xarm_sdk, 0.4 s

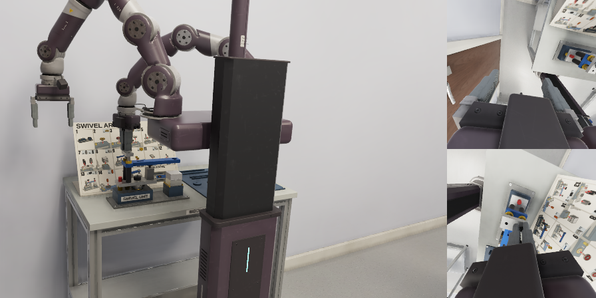R 316 220 206, 0 0 -100, 87 50 0, 8. L 268 475 312, 0 1 -100, 0 -100 -1, 94. Base. Camera -1060 650 551, 83 -52 -23, -51 -86 7
right.set_servo_cartesian([316.0, 220.4, 205.9, -179.9, -0.1, 119.9])
right.set_gripper_position(75)
left.set_servo_cartesian([268.1, 474.8, 312.1, -179.7, 0.1, 0.0])
left.set_gripper_position(850)
base.move(0.0, 0.0, 0.0)

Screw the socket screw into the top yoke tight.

right.set_servo_cartesian([315.7, 220.8, 204.9, -179.9, 0.4, 65.0])
right.set_gripper_position(0)
left.set_servo_cartesian([268.2, 474.6, 312.2, -179.7, 0.1, 0.0])
base.move(0.1, 0.1, 0.0)
